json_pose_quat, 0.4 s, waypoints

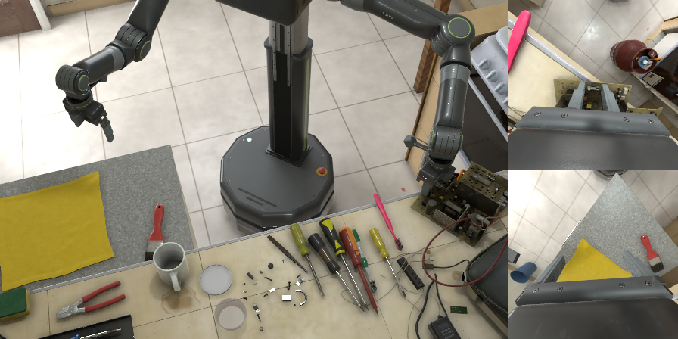R 641 -234 98, 0 0 -100, 0 100 0, 110. L 317 673 24, 0 0 -100, -98 19 0, 31. Camera 1288 754 1387, -47 -32 -82, -50 86 -5
{"right": {"position": [0.641, -0.234, 0.098], "rotation": [0.001, 0.000, -1.000, 0.001], "gripper": 0.110}, "left": {"position": [0.317, 0.673, 0.024], "rotation": [0.001, 0.637, -0.771, -0.001], "gripper": 0.031}}

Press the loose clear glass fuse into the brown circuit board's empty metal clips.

{"right": {"rotation": [0.000, 0.000, -1.000, 0.001]}, "left": {"position": [0.317, 0.673, 0.031], "rotation": [0.002, 0.637, -0.771, -0.001], "gripper": 0.024}}
